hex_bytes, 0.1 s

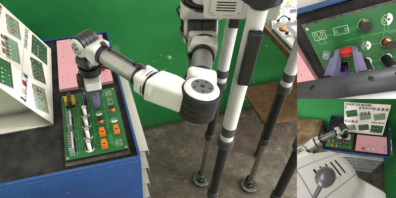R -186 739 755, 0 100 0, 23 0 -97, 25. Base. Camera 1732, -1 70 72, 100 2 0

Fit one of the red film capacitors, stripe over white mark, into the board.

8008008007F97F7806A55800800800
